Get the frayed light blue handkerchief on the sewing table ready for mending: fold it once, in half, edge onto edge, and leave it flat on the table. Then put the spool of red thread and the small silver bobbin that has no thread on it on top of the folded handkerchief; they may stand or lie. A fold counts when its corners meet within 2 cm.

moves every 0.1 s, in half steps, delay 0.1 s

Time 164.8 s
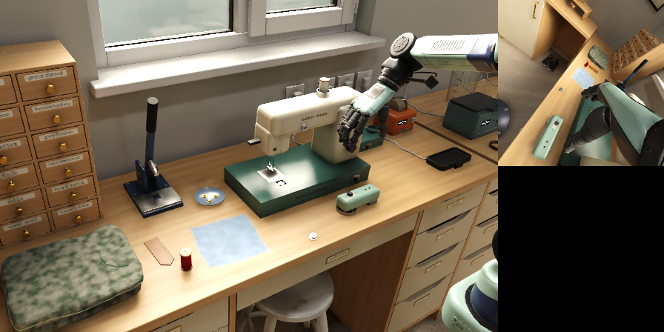C531 R581632503500600500414500449096t515488623i521606624m504606625r487607622l472604602e641554438

hold
Rm500498500
Ri498500500m500481499r500489501l500498501
Ri496500500m500456485r500458494l502476507
Ri495500500m502445462r502436467l506446496
Rm502458456r503449447l507439468
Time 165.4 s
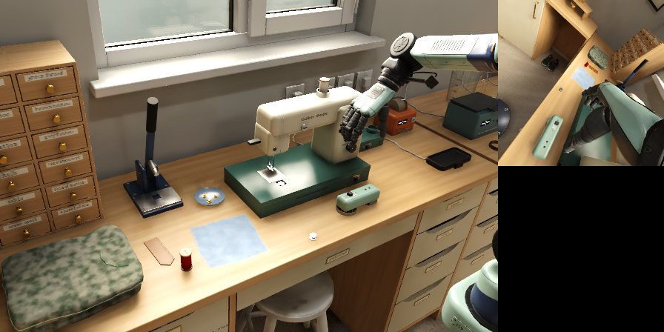C531 R581632503500600500414500449086t515488623i518605624m504573618r487578620l473590608e641554438

Ri498500500m502482468r502476456l504462454
Rl502488463
Rm500499494l500500483
Rt500501500i500499500m500500496r500501495l501500494
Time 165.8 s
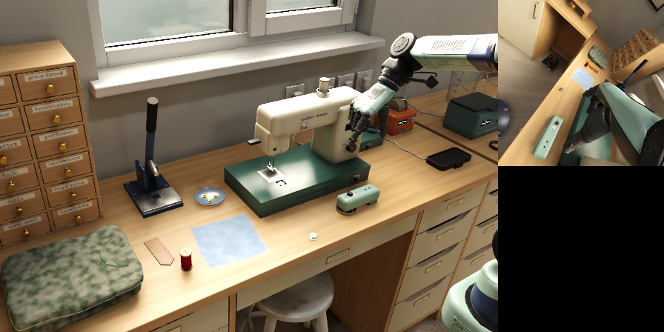C531 R581632503500600500414500449072t515488623i516605624m506544578r490539571l478539563e641554438

R489504493500508500500t500511501i500489501
R470512483500522500500t500514501i500488501
R443522468500540500500t500515501i500485501
R420530456500558500500t500513500i500486500
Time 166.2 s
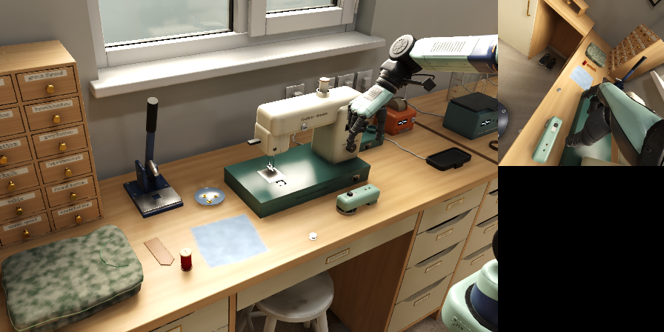C531 R578634501500600500411500455055t515499624i516594625m506544575r490540566l479539559e642554436

R405536446500568500500t500513500i500487500
R397538440502574500500t500513500i500488500
R396538437502578500500t500512500i500489500
R396540437502578500500t500509500i500495500
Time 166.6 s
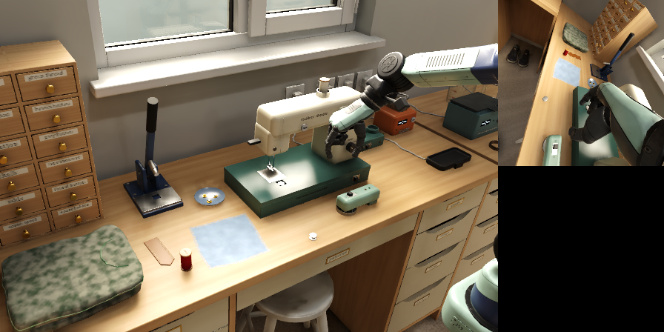C531 R562640492501600500400501493031t515515624i516578625m506544575r490540566l479539559e643553429

R399536442502574502500t500502500i500496500
R409532449502566502500t500502500i499498500
R418528454502558502500t500504499i500493499m500500499
R422526456502554502500t500501500i500499500
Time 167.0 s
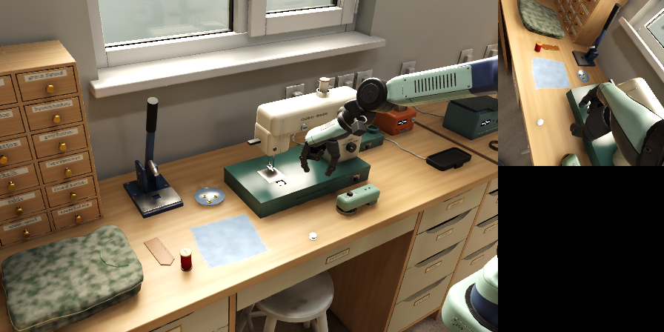C531 R546646483502600499406502535023t515520624i515572625m506544575r490540566l479539559e642552426

R422526456502552502500t500501500
R422526456502554502500m500500501
R418530454502558502500i499501500
R410532451502566502500
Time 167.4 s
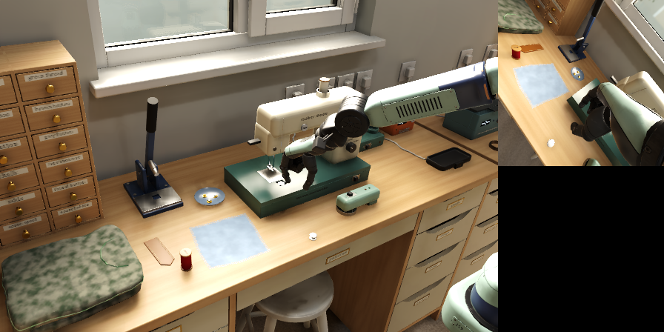C531 R533651476501600499421501562021t515522624i516572625m506544574r490540566l479539559e634553425

R403536446502570502500e385532463
R397536444504576502500e372546455
R395540443502578500500
R395544441502578500500
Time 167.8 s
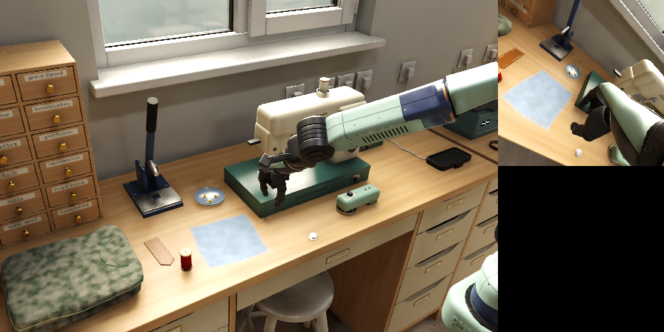C531 R516657467500600499453501588021t515522624i515572625m506544575r490540566l479539559e616558420

R397548442502576500500
R401550442502576500500
R405554444500574500500
R409556447500572500500
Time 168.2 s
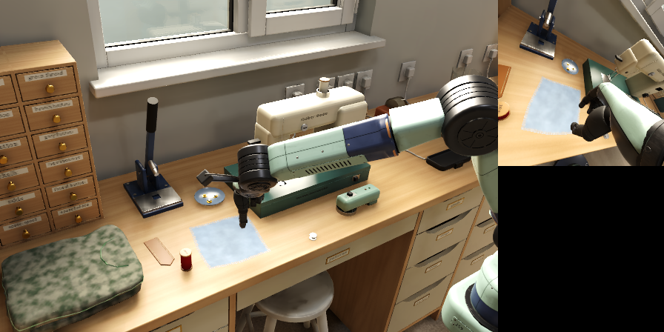C531 R499665457500600500497500600021t515522624i515572625m506544575r490540566l479539559e591573411

R420552454500562500500
R435544461500550500500
R458528476500534500500
R477516488
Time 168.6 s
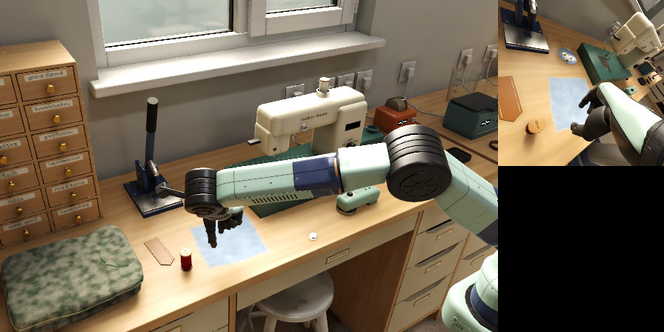C531 R486673450500600500532499595021t515522624i515572625m506544575r490540566l479539559e572594408

hold
hold
hold
R500502500
R500518500
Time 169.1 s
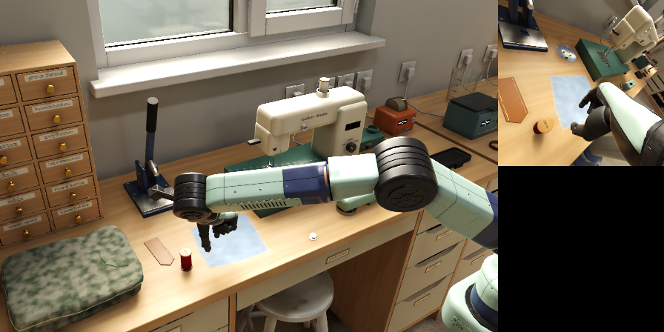C531 R484674449500600500536500593021t515522624i515572625m506544575r490540566l479539559e568600409

R502536498
R502556498500502500500
R502562498
R502554498
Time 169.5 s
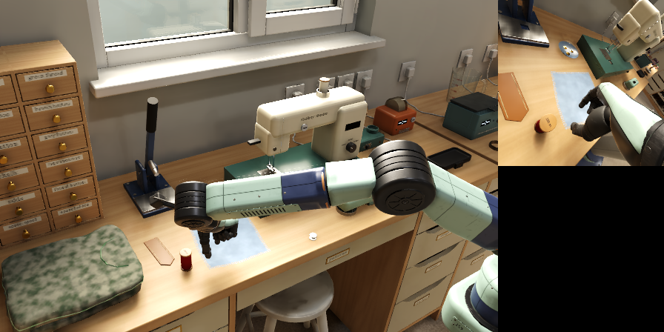C531 R484681449500600500537500593021t515522624i515572625m506544575r490540566l479539559e567601408

R502542498
R500530500
R500524500
R500516500
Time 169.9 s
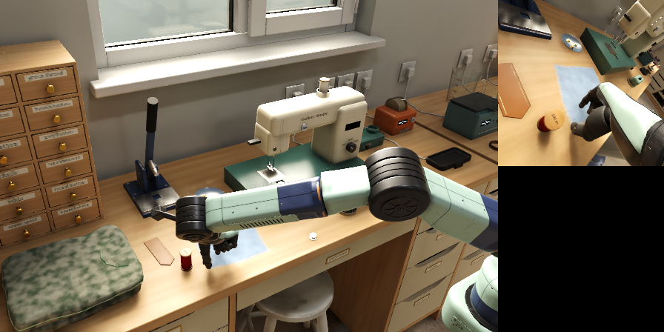C531 R484688449500600500537500593021t515522624i515572625m506544575r490540566l479539559e566604408

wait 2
Rt500504500i500495500
hold
Rt500505500
Rt500505500i500494500
hold
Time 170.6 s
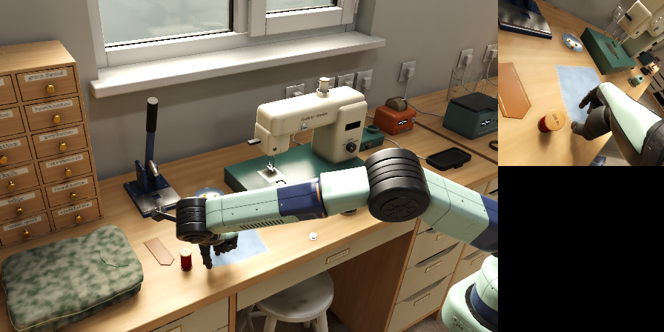C531 R484688449500600501537499593018t515524624i514571626m506544574r490540566l479539559e566605408

Rt500505500i500493500
Rt500505500i501492500
Ri501491499
Rt500504500i501490499
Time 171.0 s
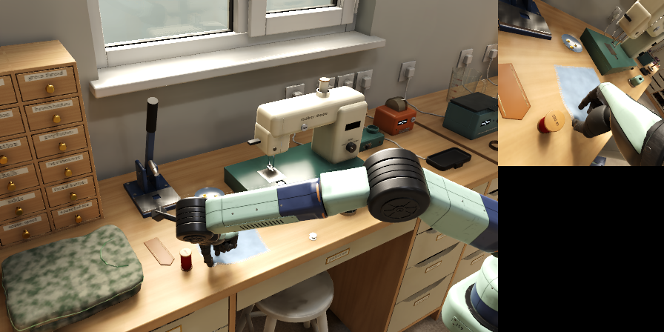C531 R484688449500600501537499593011t515530624i514569627m506544575r490540566l479539559e566605408

Rt500504500i501489499
Rt500504500
Rt500504500i502489499
Rt500505500i502488499
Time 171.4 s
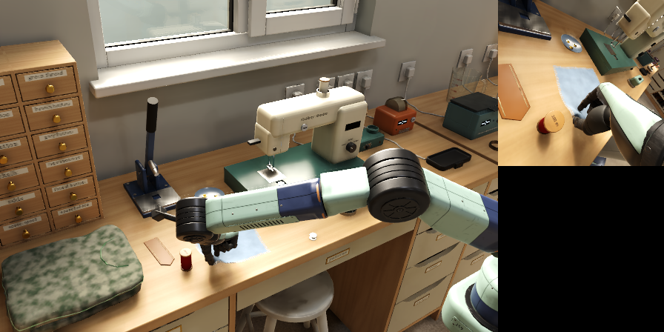C531 R484688449500600501537499593005t515535625i515564627m506544575r490540566l479539559e566605408

Ri502488499
Rt500505500i502487498
Rt500505500i502486497
Rt500505500
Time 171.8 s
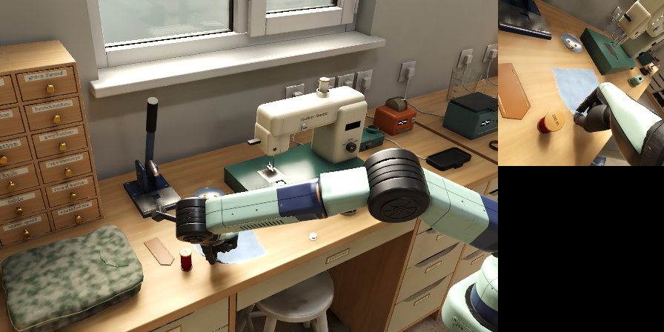C531 R484688449500600501537499593000t515540625i516554626m506544575r490540566l479539559e566605408

Rt500505500i501496499
Rt500506498i501491497m500500499r500500499
Rt501512496i502485495m500500497r500500497l500501498
Rt501515493i503479492l501500497
Rm500500497r500500497l501500497
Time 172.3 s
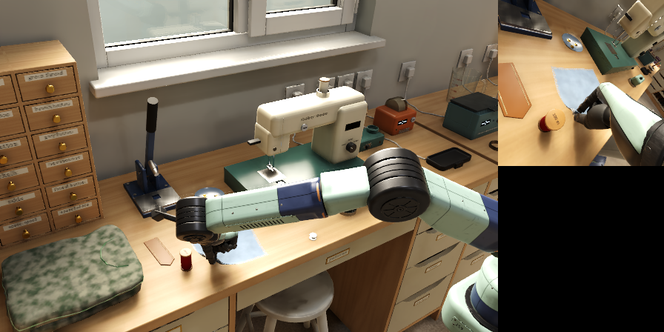C531 R484688449500600500537500593000t515541625i516555626m506544574r490540565l479539559e566605408

Rm500500497r500500497l501500498
Rm500500497r500500497l500500498
Rm500500497r500500497l500500498
Rm500500497r500500497l500500498
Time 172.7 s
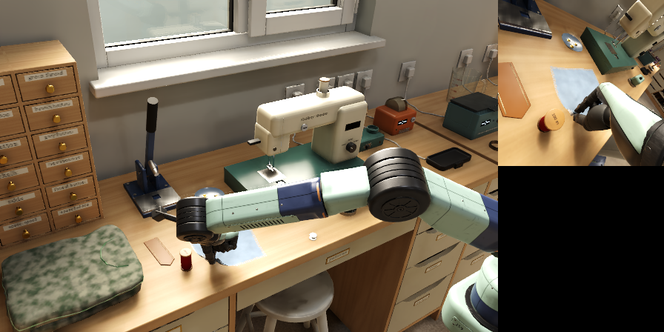C531 R484688449500600500537500593000t517540625i520552626m506544570r490540562l479539555e566605408

Rm500500497l500501498
Rm500500497r500501497l500501498
Rm500500497
Rl500501498
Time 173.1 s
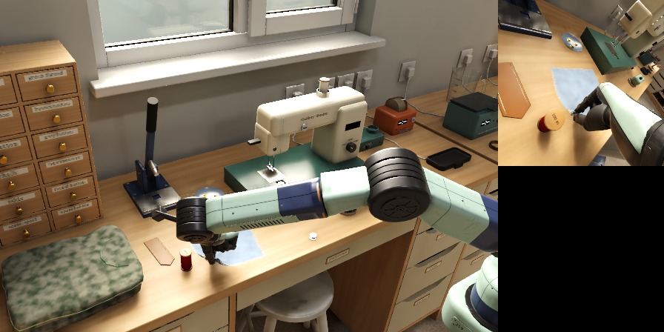C531 R484688449500600500537500593000t517540625i520552626m506544566r490540558l479540553e566605408

Rm500501498r500501499
Rl500501499
Rr500501499
Rr499501499l500501500
R500508500
R501494506500496500500r500501499
R503478514500490500500
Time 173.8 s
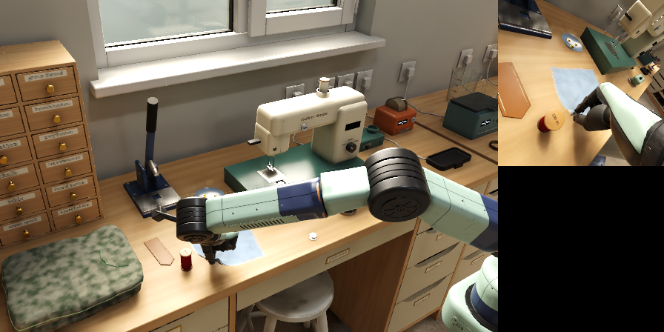C531 R484688449500600500537500593000t517540625i520552626m506545563r490542556l478542551e566605408

R505464527500482500500t500517494e521460514
R507456535500476500500
R506464541500472500500
R506474541500470500500
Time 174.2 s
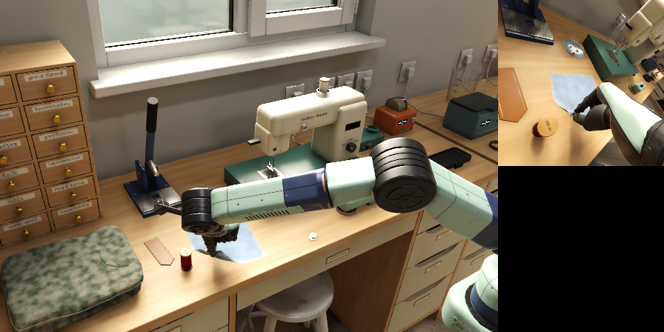C531 R485683452500600500529500596000t517540625i520552626m506545563r490543556l478542551e568599409

R503486530500478500500
hold
hold
hold
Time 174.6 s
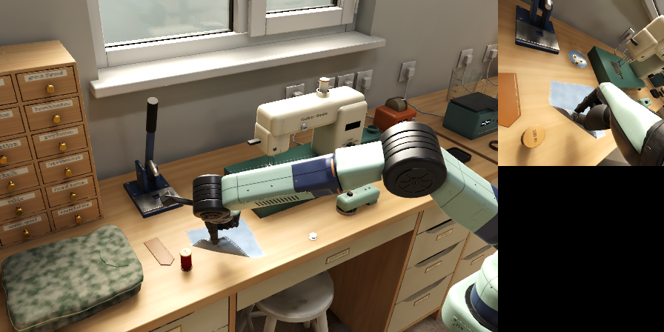C531 R486680458500600500516500599000t517541625i520552626m506545563r490543556l478542551e572594411

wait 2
R500500502
hold
R500500504500498500500
R498500520500484500500
R498500542500468500500
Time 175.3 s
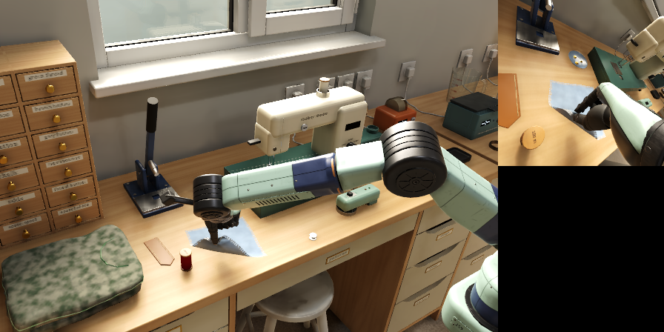C531 R486680458500600500515500599000t517541625i520552626m506545563r490543556l478542551e572594412

R496500564500452500500
R495500574500444500500
R493502576500440500500
R491502571500438502500
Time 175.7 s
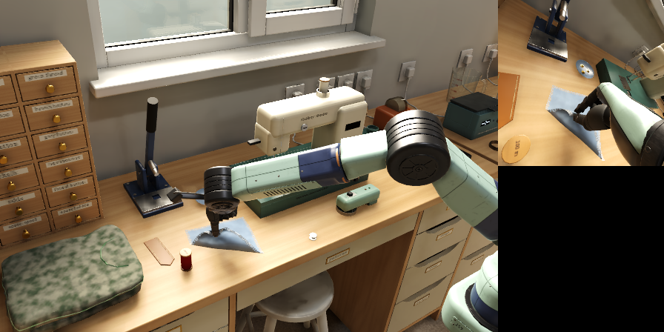C531 R485680467501600500492500600000t516541625i520552626m506545563r490543556l478542551e574590416

R485502553500434502500
R477504532500428502500
R467506509500422502500
R462510494500418502500
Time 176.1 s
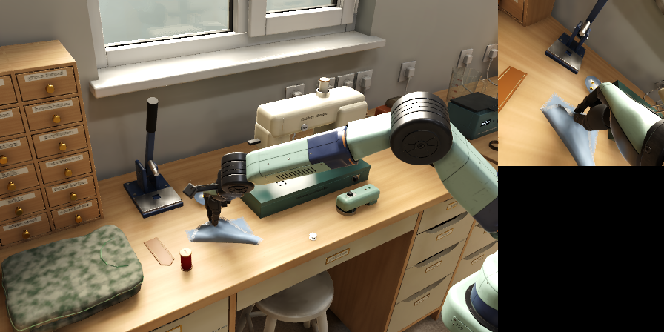C531 R483681477500600500455500589000t516541625i520552626m506545563r490543556l478542551e578585426

R459512484500418502500
R464516482500424502500i499483493
R472520483500438502500
R479522484500454502500
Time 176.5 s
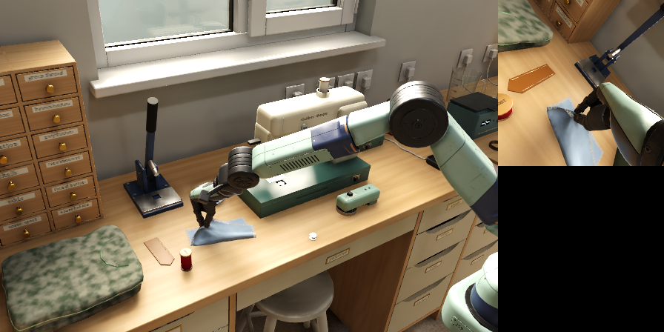C531 R476683475501600500419500559000t515541625i521552626m506545563r490543556l478542551e581585440

R489516489498472502500
R495510493
hold
R500502498500500500500
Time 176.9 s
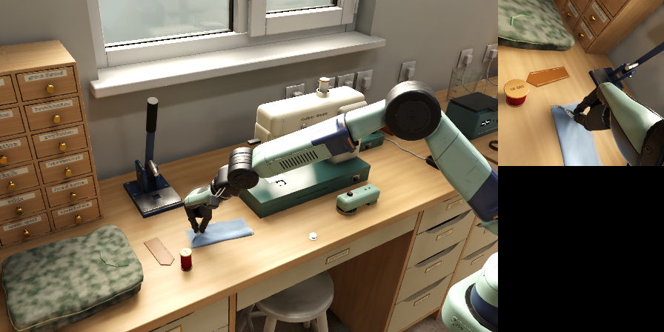C531 R474686473500600500409500540000t514541625i521552626m506545563r490543556l478542551e582588449

hold
hold
hold
hold
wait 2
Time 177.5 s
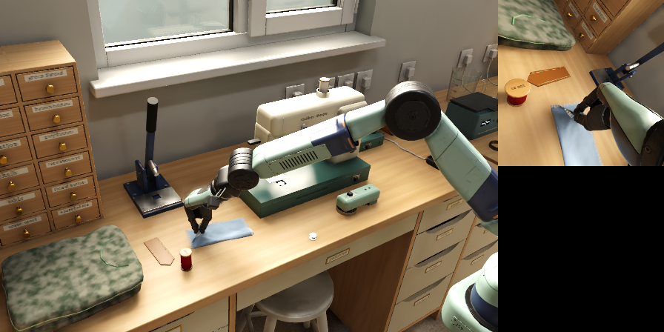C531 R474686473500600500409500540000t514541625i521552626m506545563r490543556l478542551e582588449

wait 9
Rt502516494
Rt502511496i498488495m500500501r500500502l501499501
Rt501498499i496500499m500499506r500499504l501497503
Rt501487500i495512500m500499510r500498508l501498507
Rt502485500i496516499m500499509r500498505l500499504
Rt502486500i497516499m500500506l500500503
Rt500494500i498507500m500500502r500500502l500500502
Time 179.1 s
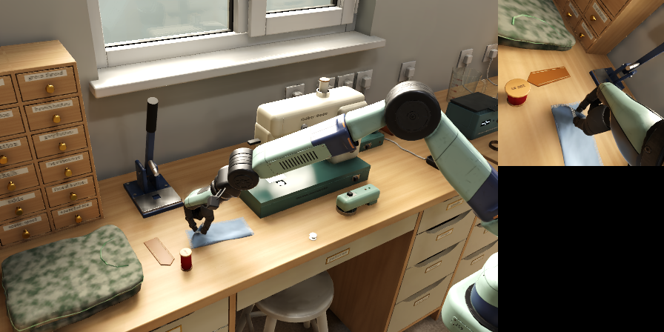C531 R474686473500600500409500540005t515532624i516560626m506544572r490541562l479539556e582588449

Rm500500501
Ri500499500r500500502
Rt500501500i500499500r500500502l500500501
hold
hold
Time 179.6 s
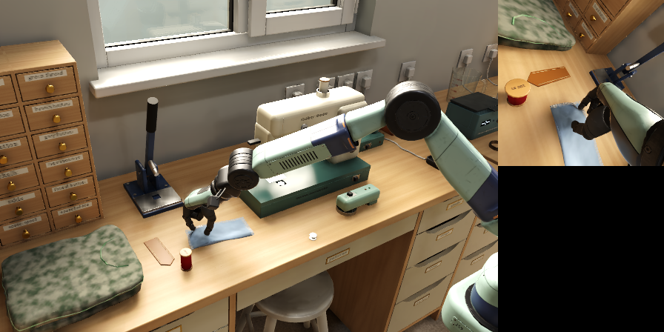C531 R474686473500600500409500540015t515526624i515568626m506544574r490541565l478539559e582588448

R483498506500498500500t500490500i500509500l501500501e494514516
R469496513i500510500e488528523
R456496518500498500500
R454496518500498500500
R454500518
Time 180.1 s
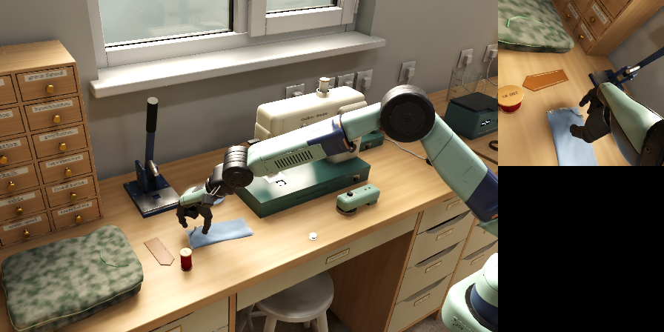C531 R470686475500600500408500540028t515517624i515577626m506544574r490541566l479539560e581591451

R458502518
R462506516
R466510515
R473514509
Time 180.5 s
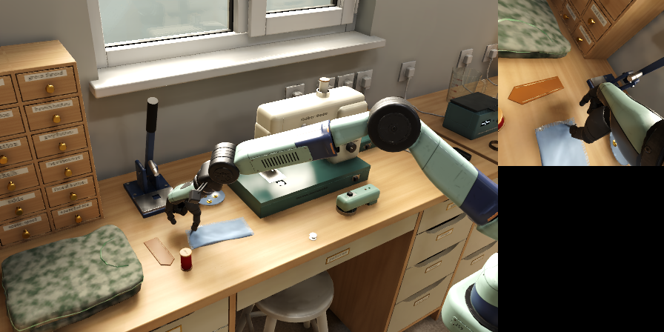C531 R462686478500600500408500539029t515516624i515578626m506544574r490541566l479539560e576598454

R481516506
R490512503
R496506502
R498488502
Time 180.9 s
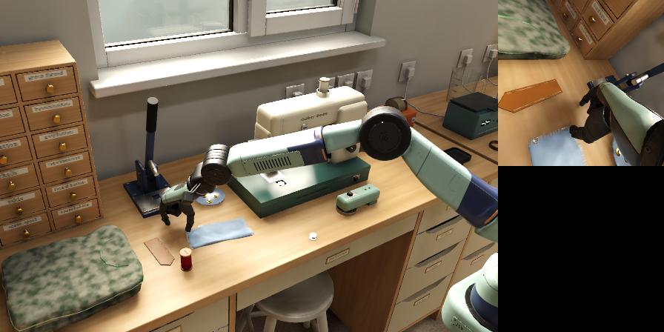C531 R459688479500600500408500539029t515516624i515577626m506544574r490541566l479539560e574603454

R500470500
R500446500
R500432500
R500436500
